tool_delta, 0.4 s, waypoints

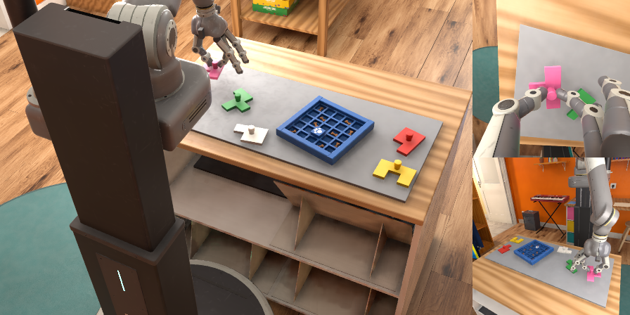R -138 1077 1606, 6 100 -2, 94 -7 -33, 13, tips 0 -18 175, 30 96 176, 0 18 178, -30 96 176. Camera 1170, -4 69 73, 100 6 0

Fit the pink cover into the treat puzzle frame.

R487554496500503457487t500519492i500499501m500473487r500499501
